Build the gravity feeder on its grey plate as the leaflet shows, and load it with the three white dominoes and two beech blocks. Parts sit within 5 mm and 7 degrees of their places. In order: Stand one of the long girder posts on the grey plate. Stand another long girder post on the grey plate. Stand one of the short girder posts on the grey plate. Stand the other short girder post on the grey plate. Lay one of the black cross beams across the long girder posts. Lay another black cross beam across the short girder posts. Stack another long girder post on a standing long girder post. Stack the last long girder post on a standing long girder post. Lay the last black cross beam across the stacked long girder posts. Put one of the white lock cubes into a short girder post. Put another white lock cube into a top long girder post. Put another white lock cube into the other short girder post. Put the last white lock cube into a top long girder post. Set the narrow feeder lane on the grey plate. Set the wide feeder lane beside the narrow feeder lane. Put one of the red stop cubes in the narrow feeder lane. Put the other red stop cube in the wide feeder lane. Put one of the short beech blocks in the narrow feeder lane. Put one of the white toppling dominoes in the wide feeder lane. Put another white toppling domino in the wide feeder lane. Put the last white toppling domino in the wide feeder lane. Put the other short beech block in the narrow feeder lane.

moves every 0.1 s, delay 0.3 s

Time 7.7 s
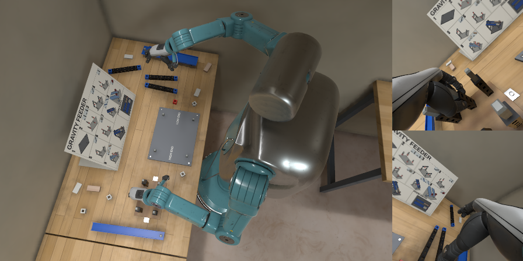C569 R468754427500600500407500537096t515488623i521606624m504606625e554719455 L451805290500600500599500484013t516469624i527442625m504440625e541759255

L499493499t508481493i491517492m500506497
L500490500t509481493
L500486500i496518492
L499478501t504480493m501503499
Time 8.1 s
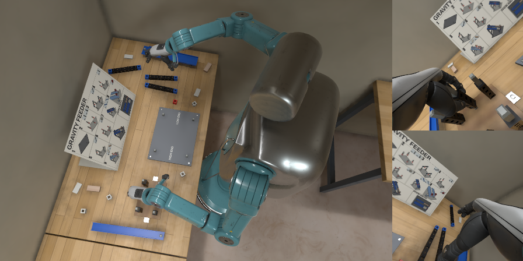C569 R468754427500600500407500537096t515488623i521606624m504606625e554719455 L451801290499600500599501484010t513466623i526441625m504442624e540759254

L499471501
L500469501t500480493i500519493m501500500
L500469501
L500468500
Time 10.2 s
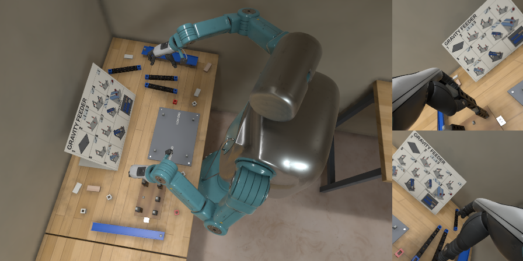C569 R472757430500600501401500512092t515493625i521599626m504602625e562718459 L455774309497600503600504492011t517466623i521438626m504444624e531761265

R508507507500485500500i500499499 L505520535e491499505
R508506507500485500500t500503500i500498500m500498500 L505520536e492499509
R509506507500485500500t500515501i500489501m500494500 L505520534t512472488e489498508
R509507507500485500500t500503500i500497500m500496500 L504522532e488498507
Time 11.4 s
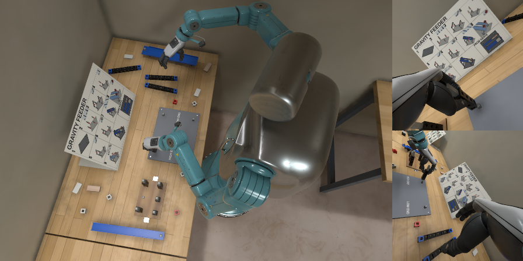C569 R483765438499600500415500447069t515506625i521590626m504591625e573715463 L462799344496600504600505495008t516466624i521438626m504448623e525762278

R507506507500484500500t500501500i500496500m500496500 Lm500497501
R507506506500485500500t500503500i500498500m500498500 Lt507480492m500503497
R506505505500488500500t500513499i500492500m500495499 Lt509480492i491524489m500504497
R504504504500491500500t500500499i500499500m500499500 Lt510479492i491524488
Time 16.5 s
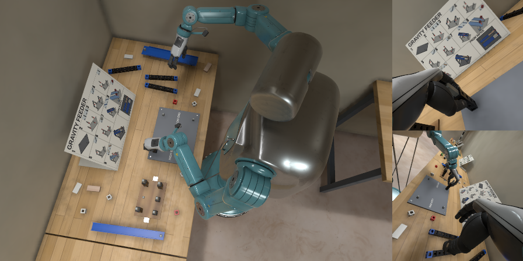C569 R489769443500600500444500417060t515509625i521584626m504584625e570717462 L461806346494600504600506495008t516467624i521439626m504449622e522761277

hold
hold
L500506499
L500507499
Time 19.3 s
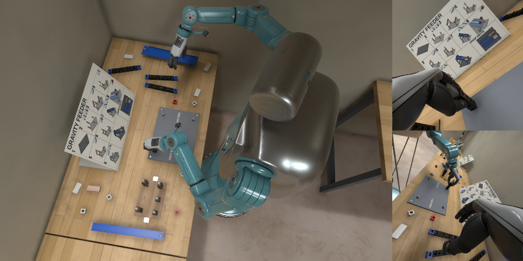C569 R489769443500600500444500417060t515509625i521584626m504584625e570717462 L461805346494600504600506495008t515467624i521439626m504448623e522761277

L500498500
L500496500
L500495500
L500494500
L500494499501499500500t503477492i498525488m501500500
L500495498502498500500t503480493i498523490
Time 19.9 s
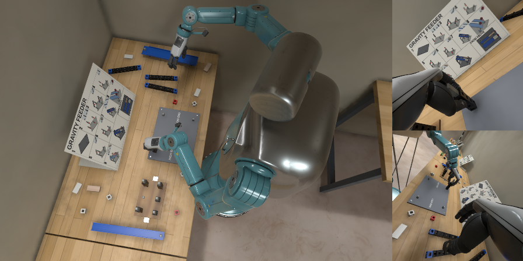C569 R489769443500600500444500417060t515509625i521584626m504584625e570717462 L461804346494600504600506495008t515467624i521439626m504448623e522761277

L500496498502498500500m501500500
L500497499502498501500
L500498499i501522491
hold
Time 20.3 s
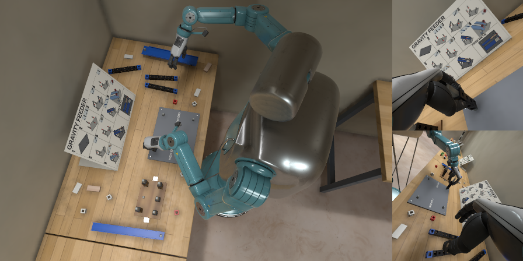C569 R489769443500600500444500417060t515509625i521584626m504584625e570717462 L461802346494600505600506496009t514467624i522440626m504447623e523761277

hold
Li496522490
hold
Lt507483495i494518492
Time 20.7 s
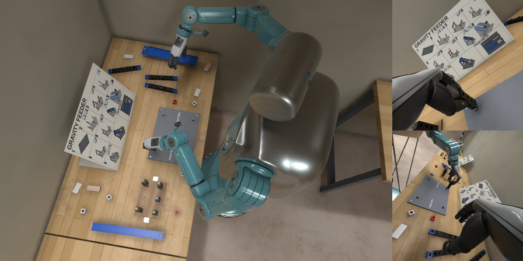C569 R489769443500600500444500417060t515509625i521584626m504584625e570717462 L461801346493600507600507498009t514468624i524440626m505447623e523761276

Lt509485496i493516493m499500500
Lt509486496i495514494m500499500
Lt507486496i499513495
Lt503486496i500512496m500498501
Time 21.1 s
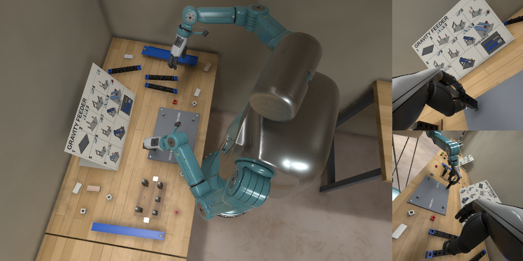C569 R489769443500600500444500417060t515509625i521584626m504584625e570717462 L461801345493600507600507498008t511467624i525442625m505447624e523761276

Lt502487497i499512496
Lt502488497i499512496
Lt502488497
hold
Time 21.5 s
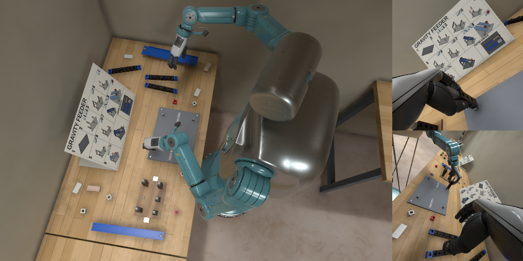C569 R489769443500600500444500417060t515509625i521584626m504584625e570717462 L461801345493600507600507498011t516469625i521440626m504446624e523761276

L500500500499499499500
L499501501496498496500e492498507
L498502501494497494500e484496511
L498501501495498495500
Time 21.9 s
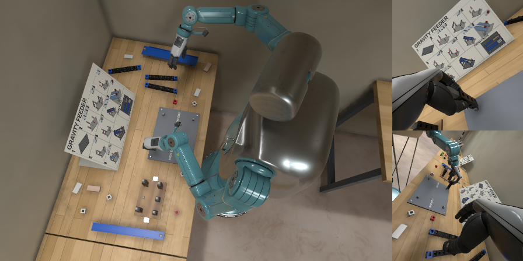C569 R489769443500600500444500417060t515509625i521584626m504584625e570717462 L461801346493600507600507498012t516469625i521440626m504445624e523761276

L499500500
hold
hold
hold
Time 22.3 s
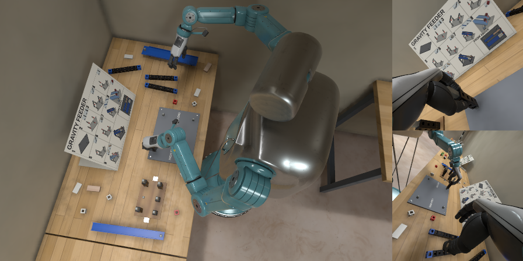C569 R489770443500600500444500417060t515509625i521584626m504584625e570717462 L461801346499600500600501501012t516469625i521440626m504445624e519760280

L500501500500499500500t502487496m500501499
L500502499500498500500
L501505499
L501506500
L500506500
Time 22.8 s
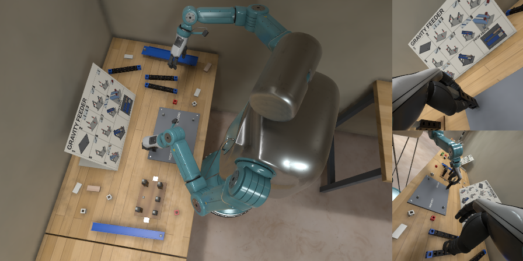C569 R489769443500600500444500417060t515509625i521584626m504584625e570717462 L461801345499600500600501501012t516469625i521440626m504446624e519760280

L500505499
L500506499
L499506500
L499505501
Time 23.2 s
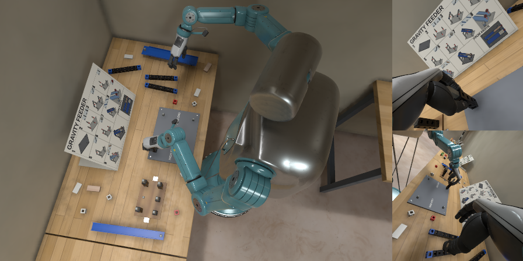C569 R489769443500600500444500417060t515509625i521584626m504584625e570717462 L461803345499600500600501502011t516469625i521440626m504446623e520760280

L500504501
L500504500
L500504500
L500504500
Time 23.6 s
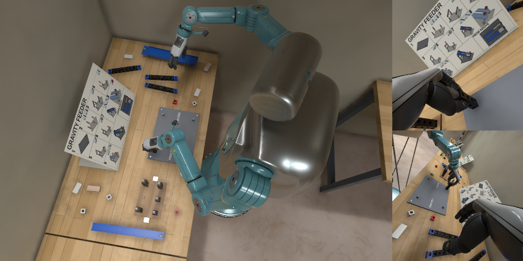C569 R489769443500600500444500417060t515509625i521584626m504584625e570717462 L461806345499600500600501502011t516469625i521440626m504446623e520761280

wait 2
L501505500t503481494i499516494m501502500
L501507499t504475491i499520492m501504499
L501508499
L501509500t504474491i498520492
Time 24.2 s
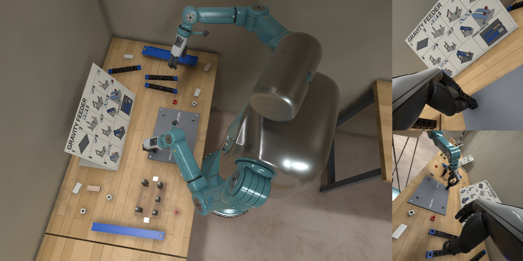C569 R489769443500600500444500417060t515509625i521584626m504584625e570717462 L461806345499600500600501503011t515469624i521440626m504446623e520761281

L501510500i497520491
L501511500t502473490i498518493
hold
hold
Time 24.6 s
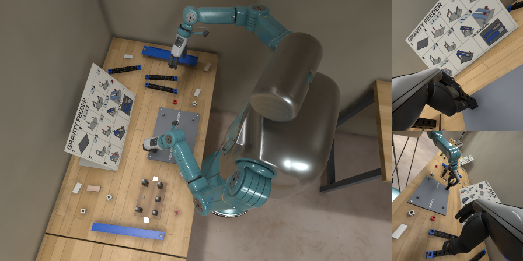C569 R489769443500600500444500417060t515509625i521584626m504584625e570717462 L461806345498600500600502503009t515469624i522441626m505448623e520761281

hold
L500506500t504476491i496517493
L500504500t504479492i496515494m499501499
L500502500t503481494i497514495m499500500
L500501500t503483494i499513495
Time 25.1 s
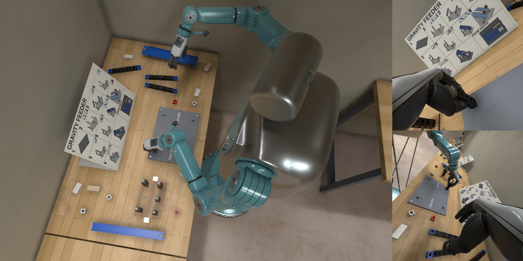C569 R489769443500600500444500417060t515509625i521584626m504584625e570717462 L461807345499600500600501503008t514468624i524441626m505449623e521761281

L500499500t504484495m500499500e495498498
Lt503485496i499512496
L499499500t503488497i499511497e494498498
Lt502491498i499510497m500499501
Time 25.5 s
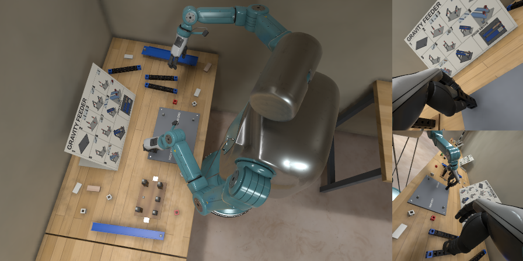C569 R489769443500600500444500417060t515509625i521584626m504584625e570717462 L461807345499600500600501503009t513468624i521440626m504448623e520761281

L500499500
hold
hold
L500501500
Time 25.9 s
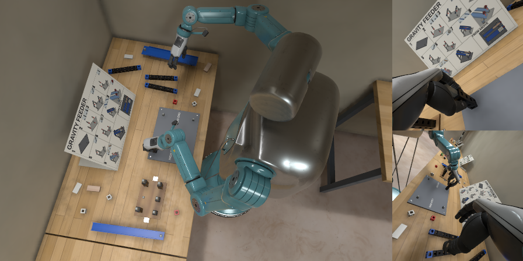C569 R489769443500600500444500417060t515509625i521584626m504584625e570717462 L461807345499600500600501503010t514468624i522439626m504447623e518760280

L500502500
L501503500
L501503500t501491498
hold
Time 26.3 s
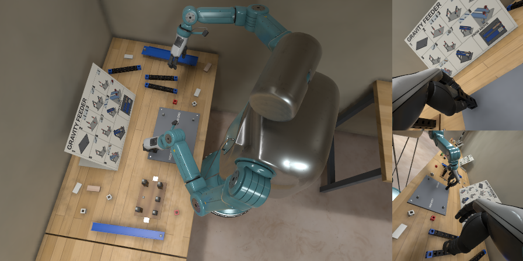C569 R489769443500600500444500417060t515509625i521584626m504584625e570717462 L461807345499600500600501502010t514468624i522439626m504447624e518760280

Lt501489497
Lt501487496i499511496m501501499
Lt501486496
hold
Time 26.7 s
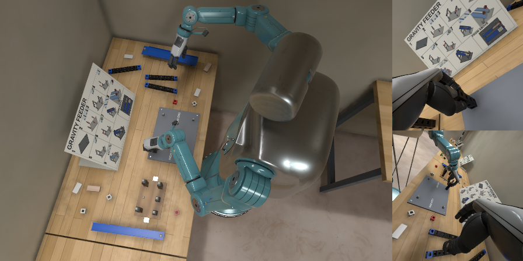C569 R489769443500600500444500417060t515509625i521584626m504584625e570717462 L461807345499600500600501503011t513469624i521440626m504447624e519760280

Lt501493498i500506498
Lt501500500i500500501m499500500
Lt500501500i500499500m499499500
Lt500501500i499498500m500498501
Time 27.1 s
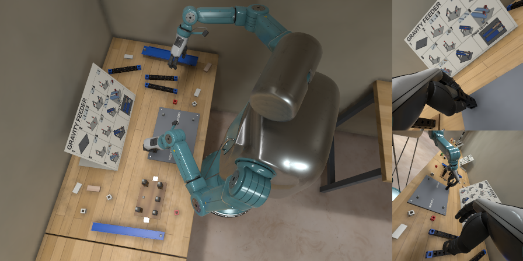C569 R489769443500600500444500417060t515509625i521584626m504584625e570717462 L461807346499600500600501503010t513468624i522440626m505447623e519760280

Lt500502500m500497501
Lt500503500i500497500m500496501
Lt501507500i500492500m500486501
Lt502512500i500488499m500482501
Lt502511500i500488499m500484501
